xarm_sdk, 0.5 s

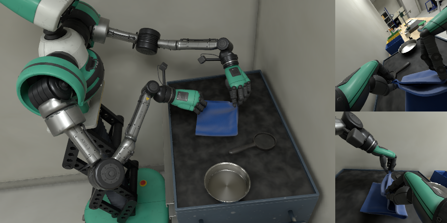R 464 -59 114, 43 36 -83, 86 -44 25, 0, tips 14 40 125, 23 51 126, 4 52 127, -13 47 122, -28 49 109. L 595 -82 115, 4 -26 -96, -17 95 -27, 0, tips 14 -35 125, 21 -52 126, 3 -49 126, -12 -47 122, -27 -49 109. Camera 398 -898 889, -6 72 -69, 99 -4 -13
right.set_servo_cartesian([464.4, -58.6, 114.0, 163.1, -30.0, 71.7])
right.set_gripper_position(0)
right.move_thumb(14.3, 40.1, 125.2)
right.move_index(23.4, 51.3, 126.0)
right.move_middle(3.8, 51.6, 126.6)
right.move_ring(-12.8, 47.0, 122.0)
right.move_little(-27.6, 48.9, 109.1)
left.set_servo_cartesian([594.6, -82.4, 115.0, -164.6, -0.3, -169.6])
left.set_gripper_position(2)
left.move_thumb(14.0, -35.0, 125.3)
left.move_index(20.5, -51.7, 126.0)
left.move_middle(3.4, -49.0, 125.9)
left.move_ring(-12.3, -46.5, 121.8)
left.move_little(-27.1, -49.2, 108.7)

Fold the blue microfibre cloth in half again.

right.set_servo_cartesian([464.8, -53.9, 108.7, 163.3, -27.5, 72.6])
right.move_thumb(16.6, 57.7, 118.6)
right.move_index(20.2, 39.7, 121.2)
right.move_middle(4.4, 45.5, 123.6)
right.move_ring(-12.8, 47.5, 121.9)
right.move_little(-27.5, 49.3, 109.1)
left.set_servo_cartesian([595.6, -78.5, 110.6, -164.7, -0.3, -169.6])
left.set_gripper_position(0)
left.move_thumb(16.5, -54.1, 119.1)
left.move_index(19.8, -41.5, 122.1)
left.move_middle(4.6, -43.5, 123.6)
left.move_ring(-12.3, -47.3, 121.8)
